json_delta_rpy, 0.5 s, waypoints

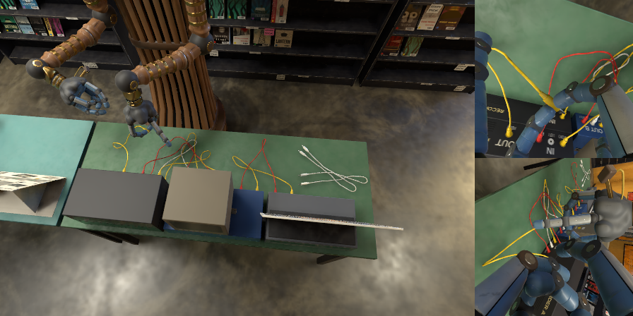R 451 -136 1039, 27 82 -50, 83 7 56, 0, tips 0 17 152, 17 0 179, 0 -24 111, -17 0 179. L 513 51 963, 19 1 -98, -85 50 -16, 5, tips 0 13 161, 120 0 176, 0 -12 160, -129 0 171. Base. Camera 1104 538 2061, -41 -6 -91, -9 100 -3

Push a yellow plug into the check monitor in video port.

{"right": {"position": {"x": -3.2, "y": 34.6, "z": 2.5}, "rotation": {"roll": 8.1, "pitch": 5.0, "yaw": -5.3}, "thumb": {"thumb_x": 0.0, "thumb_y": 1.7, "thumb_z": 1.0}, "index": {"index_x": 0.1, "index_y": 0.0, "index_z": 0.0}, "middle": {"middle_x": 0.0, "middle_y": -1.5, "middle_z": 2.0}, "ring": {"ring_x": -0.1, "ring_y": 0.0, "ring_z": 0.0}}, "left": {"position": {"x": 6.2, "y": 1.6, "z": 4.3}, "rotation": {"roll": -8.1, "pitch": -10.1, "yaw": -12.7}, "grip": 0.00, "thumb": {"thumb_x": 0.0, "thumb_y": -4.8, "thumb_z": -3.9}, "index": {"index_x": -0.1, "index_y": 0.0, "index_z": 0.0}, "middle": {"middle_x": 0.2, "middle_y": 7.9, "middle_z": -5.5}, "ring": {"ring_x": -0.7, "ring_y": 0.0, "ring_z": -0.9}}, "base": {"forward": 0.1, "left": 0.0, "turn_left": 0.0}}
